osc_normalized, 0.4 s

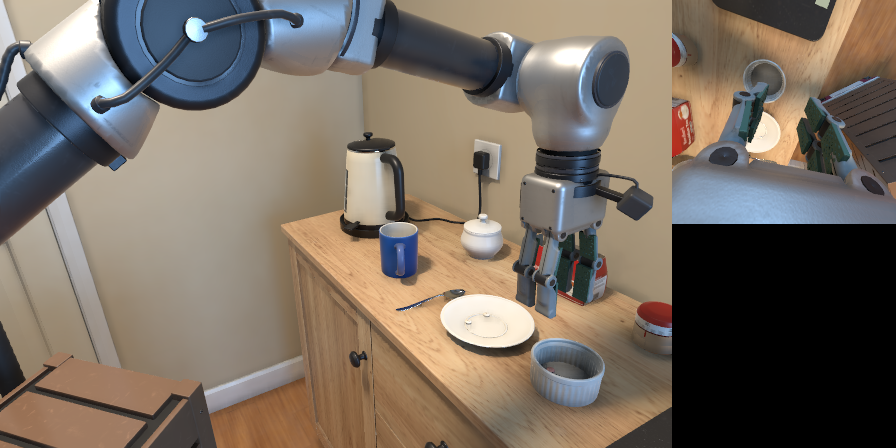R 813 401 169, 3 -2 -100, -71 -71 0, 50. Camera 737 -135 479, -33 86 -39, 94 33 -7

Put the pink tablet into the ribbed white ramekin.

done
